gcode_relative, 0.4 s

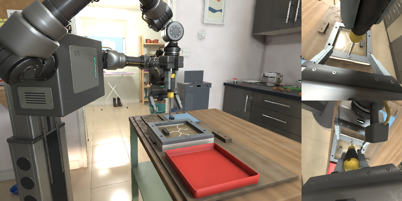R 468 57 1107, 0 0 -100, 58 82 0, 33. L 457 72 1006, 33 -72 -62, -91 -41 0, 110. Base. Camera 474 -670 1216, -12 97 -23, 99 12 0

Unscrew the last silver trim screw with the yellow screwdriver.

T1 G91 G1 X0.0 Y0.4 Z7.3 A-0.3 B0.0 C12.5 S0.3
